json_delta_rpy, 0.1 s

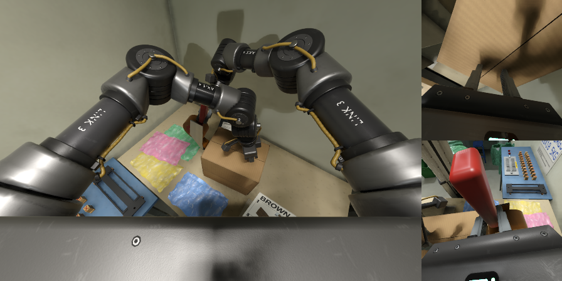R 504 35 367, -71 44 -55, 43 89 16, 22. L 411 -172 243, 1 -31 -95, 100 3 0, 40. Base. Head 0 56. Camera 121 1 784, 56 0 -83, 0 -100 0

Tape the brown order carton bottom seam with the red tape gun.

{"right": {"grip": 0.00}}
